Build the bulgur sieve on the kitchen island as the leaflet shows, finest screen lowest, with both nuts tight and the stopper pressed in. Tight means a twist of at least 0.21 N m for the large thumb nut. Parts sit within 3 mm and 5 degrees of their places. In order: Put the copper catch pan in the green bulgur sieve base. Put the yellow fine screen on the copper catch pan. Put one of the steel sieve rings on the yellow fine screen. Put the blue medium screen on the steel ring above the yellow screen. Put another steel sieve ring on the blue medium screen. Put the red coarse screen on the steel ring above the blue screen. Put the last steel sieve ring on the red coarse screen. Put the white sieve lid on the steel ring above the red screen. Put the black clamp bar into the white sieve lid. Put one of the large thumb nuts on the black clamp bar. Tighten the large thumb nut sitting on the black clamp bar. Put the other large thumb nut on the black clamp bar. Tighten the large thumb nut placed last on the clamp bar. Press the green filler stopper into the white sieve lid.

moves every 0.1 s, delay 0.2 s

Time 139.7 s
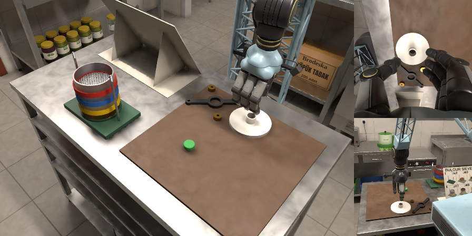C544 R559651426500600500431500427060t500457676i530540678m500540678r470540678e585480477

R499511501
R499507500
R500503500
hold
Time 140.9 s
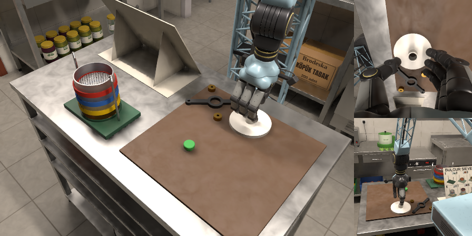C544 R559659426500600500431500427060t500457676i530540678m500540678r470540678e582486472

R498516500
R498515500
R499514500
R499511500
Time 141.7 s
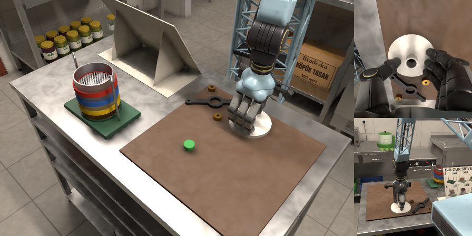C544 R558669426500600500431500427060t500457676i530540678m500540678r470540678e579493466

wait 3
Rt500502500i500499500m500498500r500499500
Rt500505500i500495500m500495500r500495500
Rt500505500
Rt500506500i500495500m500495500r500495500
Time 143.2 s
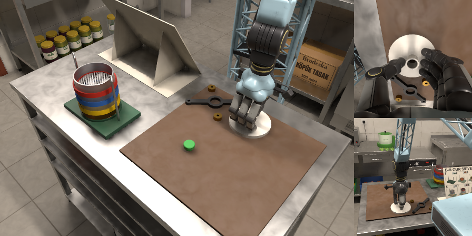C544 R558670426501600500431500427036t500470676i530527678m500528678r470528678e579494466

Ri500495500m500500499r500495500
Rt500499499i500495500m500500499r500495500
Ri500495500r500495500
Ri500495500r500495500
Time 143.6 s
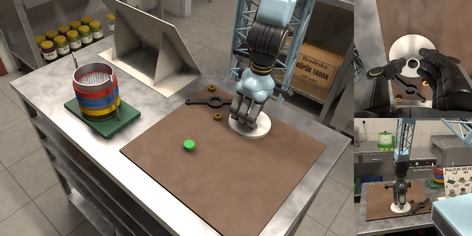C544 R558670426501600500431500427032t500471676i530522678m500527678r470522678e579494466

Ri500495500r500495500
Ri500495500m500501500r500495500
Ri500495500r500495500
Ri500495500r500495500
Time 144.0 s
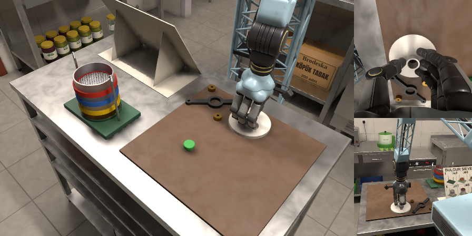C544 R558670426501600500431500427033t500471676i530516678m500527678r470516678e579494466

Ri500495500r500495500
Ri500495500r500495500
Ri500500499r500501500
Rt500505499i500499499m500498500r500499499
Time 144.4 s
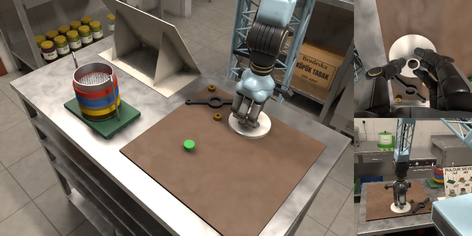C544 R558670426500600500431500427034t500471676i530510678m500528678r470510678e579494466

Rt500510497i500497498m500495499r500497498
Rt500514496i500495498m500493498r500494497
Rt500511496r500495498
Rt500510497i500496499m500491498r500496499
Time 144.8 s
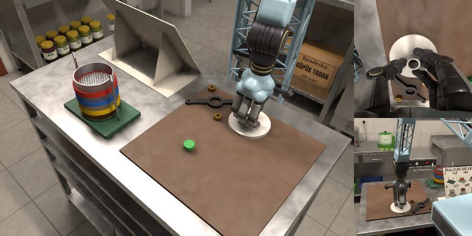C544 R558670426500600500431500427030t500474675i530508677m500527678r470508677e579494466

Rm500489498
hold
hold
R500495500t500509497i500499500r500499500
R500490500
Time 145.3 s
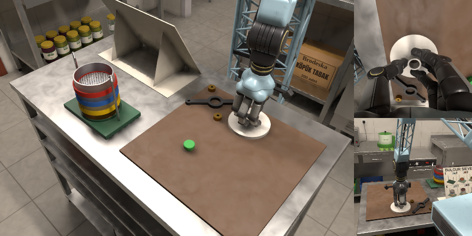C544 R558670426500600500431500427029t500476675i530503675m500528678r470503675e579494466

R500482500e509487508
R500476500i500499500m500487497e511483512
R500468500
R498463500
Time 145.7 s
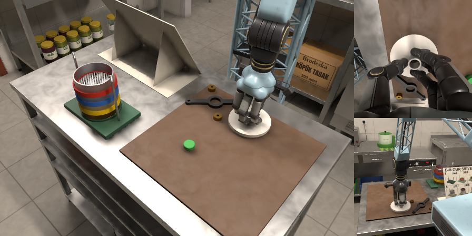C544 R558666426500600500431500427029t500477675i530502675m500529679r470502675e580491468

R493459500
R487460500
R477465500500501500500
R467471499500502500500
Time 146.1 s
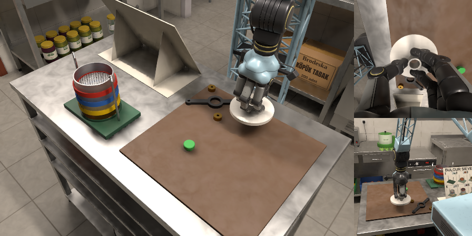C544 R558652426500600500431500427029t500477675i530502675m500529679r470502675e584482476

R459476499501503500500
R456479498501503500500
R454480498
R454481498500502500500
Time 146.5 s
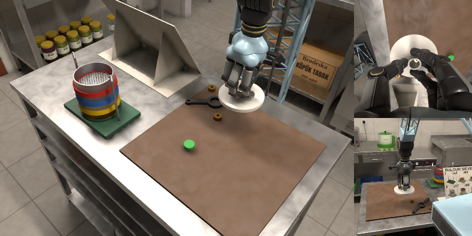C544 R546640426500600500430500429029t500477675i530502675m500529679r470502675e580475482

R454480499500503500500
R454480499
R453479498500502501500
R452479498500503501500
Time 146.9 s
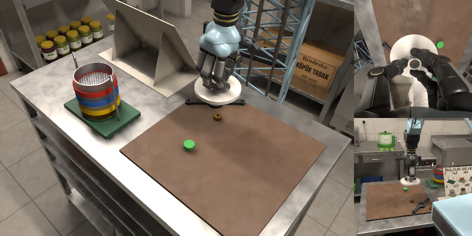C544 R528632425501600500427501432029t500477675i530502675m500529679r470502675e572474485

R452480497500503500500t500508498m500486496r500499500
R452482498500503500500
R452482499
R453482500500502500500
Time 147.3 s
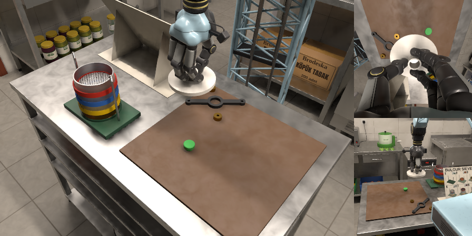C544 R509624424500600500425500434029t500476675i530502675m500529679r470502675e564475487

R453482502499502500500
R452485505499503500500e481507500
R452490509e480508500
R453495512500501501500e477510501
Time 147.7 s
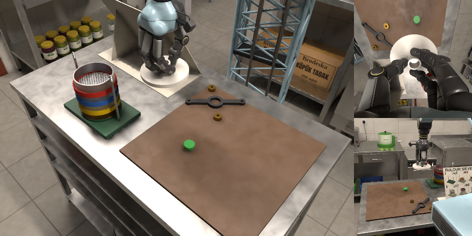C544 R490617424501600500423501436029t500476675i530502675m500528679r470501675e556477488

R453498516500501501500
R452499518
R453499519500501500500
R454500520500501500500
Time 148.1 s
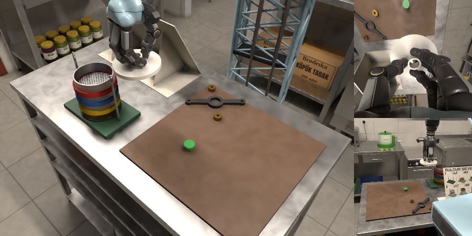C544 R471614429500600500421500438029t500476675i530502675m500528679r470501675e546481489

R454499520
R455499520500501501500
R459502517
R466507513500501500500
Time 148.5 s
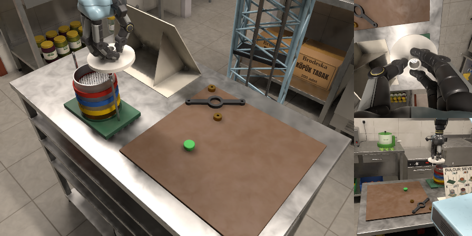C544 R452614437501600500421500439029t500476675i530502675m500528679r470501675e535485491

R477514509500501500500
R485518506
R494521502
R498521500
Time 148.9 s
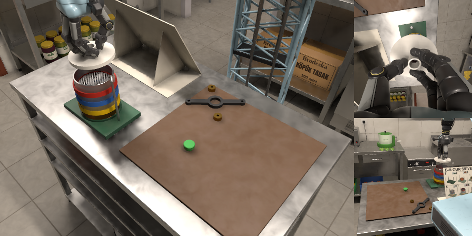C544 R438616443501600500420501440029t500476675i530502675m500529679r470501675e526491492

R500519500
R499515501
R500510501
R500507501i500499500m500485495
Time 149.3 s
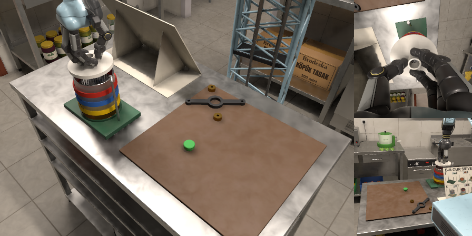C544 R436625443500600500420500440029t500476675i530502675m500528679r470501675e523496491

hold
R500501500
hold
hold
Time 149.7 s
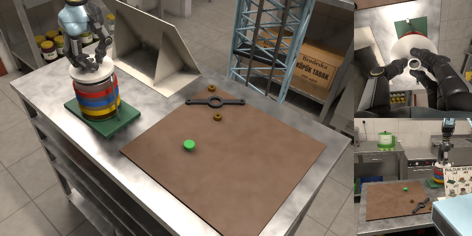C544 R436628444500600500420500440029t500476675i530501675m500528678r470501675e522497490

R501500500
R501502500499500501500
R501504500
R502506501499500501500
R501506501
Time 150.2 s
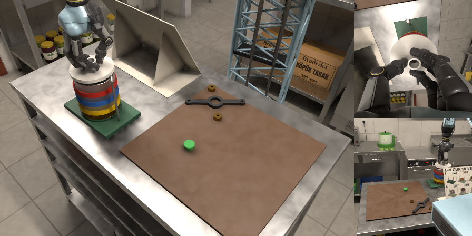C544 R436628443500600500420500440029t500476675i530501675m500528678r470501675e522497490

R501506501
R500504500e501503496
R501504500
R500502499
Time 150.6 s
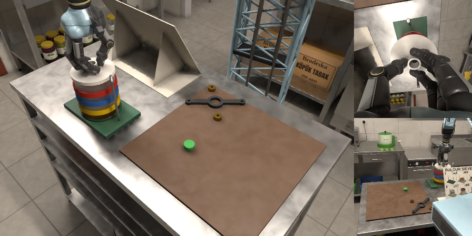C544 R437631444499600499420498440029t500476675i530501675m500528678r470501675e522497490

R500501500
R499501500
R500502500
R500502500
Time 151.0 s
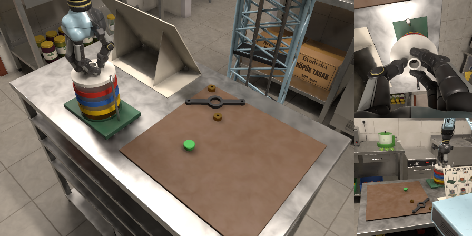C544 R437632443499600499420498440029t500476675i530501675m500528678r470501675e522498489

hold
R500502501
hold
R500500500
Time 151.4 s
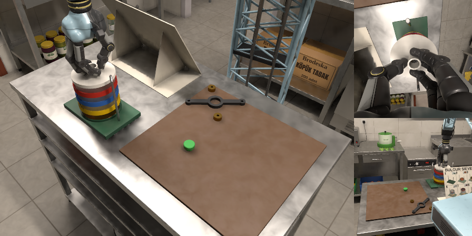C544 R437633444499600499420498440029t500476675i530501675m500528678r470501675e522498489

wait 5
Rr500499500
Rt500504499m500493498
Rt500499500m500500501r500501500
Ri500501500m500501500
Rt500499500r500502500
Rt500499500i500502500m500501499r500502500
Rt500498500i500503500m500501500r500503500
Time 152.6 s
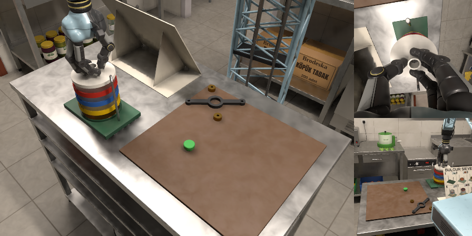C544 R437633443499600499420498440032t500475675i530501675m500530679r470502675e522498489

Rt500494500i500507501m500505500r500507501
Rt500489500i500516502m500508500r500515502
Rt500484500i500522502m500510500r500519502
Rt500480500i500523502m500511500r500520502
Rt500479499i500521501m500511499r500521501
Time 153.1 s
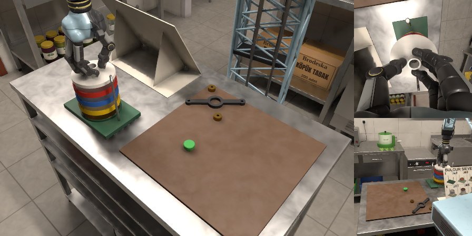C544 R437633443499600499420498440040t500470675i530508676m500534679r470509676e522498489

Rt500479499i500519501m500511500r500521501
Rt500490500i500513500m500507500
Rt500501501m500503500
Rt500508501m500499500
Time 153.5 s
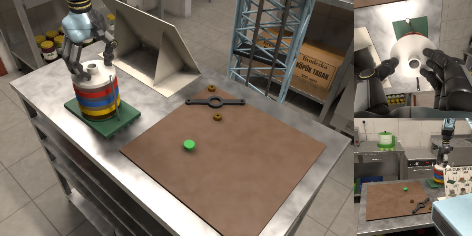C544 R437633443499600499420498440075t500448675i530535678m500547678r470534678e522498489

Rt500509501m500498500
Rt500507500m500497500
Rt500505500m500497500
Rt500504500m500497500
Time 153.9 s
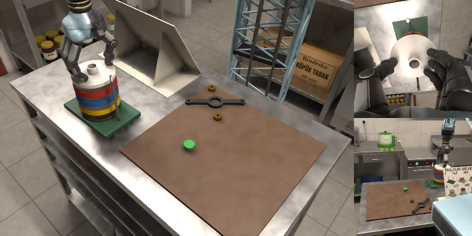C544 R437633443499600499420498440076t500450676i530542678m500549678r470542678e522498489

R501498500t500503500m500497500
R500490501m500497500
R500479501t500501500m500497500
R502467499
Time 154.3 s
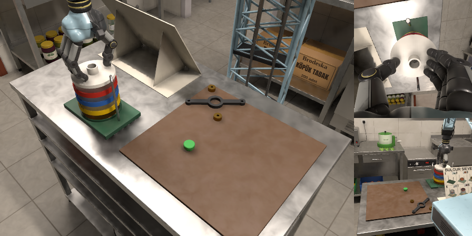C544 R437632443499600499420498440068t500455676i530542678m500546678r470542678e522498489

R508464497500499500500m500498500
R519471494500496500500
R531482492500492500500
R542492490500490500500
